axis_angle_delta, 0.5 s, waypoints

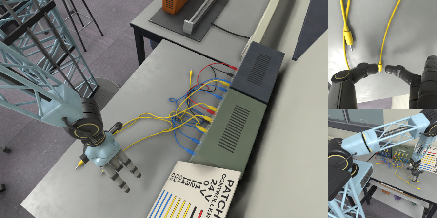R 588 -425 31, 9 -20 -98, 96 -24 14, 14, tips 0 -21 157, 30 120 161, 0 16 158, -30 123 159. Camera 811 -469 712, -15 44 -89, 93 37 3

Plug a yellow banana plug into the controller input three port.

position: -0.1 0.3 -3.0; rotation: -0.73 -0.27 0.63 0.1; gripper: 1.5; thumb: 0.0 0.1 0.0; index: 0.0 0.5 -0.4; middle: 0.0 0.3 0.2; ring: 0.0 0.2 -0.2
